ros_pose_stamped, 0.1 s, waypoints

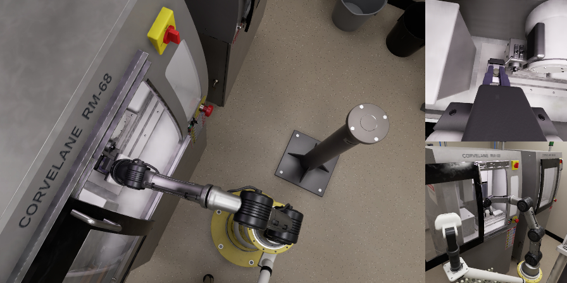R 550 65 114, 60 2 -80, 4 -100 1, 12. Camera 195 95 1236, 9 -20 -98, -90 -43 1
pose: {position: {x: 0.5495, y: 0.0651, z: 0.1142}, orientation: {x: -0.948, y: -0.019, z: -0.317, w: 0.003}}
gripper: {position: 0.0123}

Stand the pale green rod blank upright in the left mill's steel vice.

pose: {position: {x: 0.5495, y: 0.0651, z: 0.1092}, orientation: {x: -0.948, y: -0.019, z: -0.317, w: 0.003}}
gripper: {position: 0.0000}
